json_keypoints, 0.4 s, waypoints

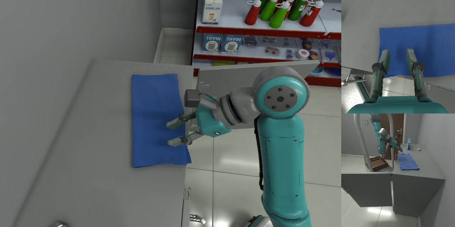R 901 -3 983, 41 64 -64, 84 -54 0, 34. Camera 779 86 1369, 39 -26 -88, -61 -79 -4
{"arm": {"points": [851.1, -80.3, 1060.0, 878.2, 11.5, 982.6, 923.6, -17.7, 982.7]}}

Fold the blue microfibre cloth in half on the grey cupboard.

{"arm": {"points": [798.8, -60.2, 1029.0, 827.6, 30.4, 951.6, 869.6, 3.3, 951.7]}}
